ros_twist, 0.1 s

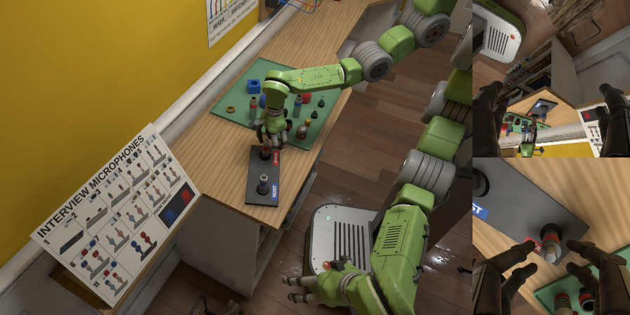R 473 8 78, 0 0 -100, 67 -74 0, 42, tips 18 -29 147, 18 29 147, -18 29 146, -18 -29 147. L 304 503 181, 26 -43 -87, 85 52 0, 126, tips 18 74 147, 18 -74 147, -18 -74 147, -18 74 147. Base. Camera 435 830 946, 12 -64 -76, -98 -20 0

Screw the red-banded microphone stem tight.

right_twist: {linear: {x: 0.017, y: -0.013, z: 0.005}, angular: {x: -0.02, y: 0.02, z: 1.14}}
right_gripper: {position: 0.042}
right_thumb: {thumb_x: 0.000, thumb_y: 0.000, thumb_z: 0.000}
right_index: {index_x: 0.000, index_y: 0.000, index_z: 0.000}
right_middle: {middle_x: 0.000, middle_y: 0.000, middle_z: 0.000}
right_ring: {ring_x: 0.000, ring_y: 0.000, ring_z: 0.000}
left_twist: {linear: {x: 0.000, y: 0.000, z: 0.000}, angular: {x: 0.00, y: 0.00, z: 0.00}}
left_gripper: {position: 0.126}
left_thumb: {thumb_x: 0.000, thumb_y: 0.000, thumb_z: 0.000}
left_index: {index_x: 0.000, index_y: 0.000, index_z: 0.000}
left_middle: {middle_x: 0.000, middle_y: 0.000, middle_z: 0.000}
left_ring: {ring_x: 0.000, ring_y: 0.000, ring_z: 0.000}
cmd_vel: {linear: {x: 0.000, y: 0.000}, angular: {z: 0.00}}
